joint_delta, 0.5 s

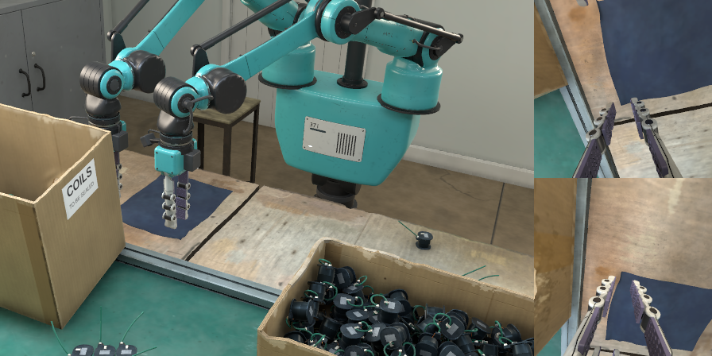R joints 12 62 123 0 90 80, 706 -319 816, 0 0 -100, -100 2 0, 30. L joints -26 74 109 0 90 -65, 710 -147 817, 0 0 -100, -100 2 0, 30. Torso joints 137. Camera 1668 433 1480, -83 -33 -45, -40 91 6

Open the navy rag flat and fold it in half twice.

R501531545501501501483 L499526543500501497484
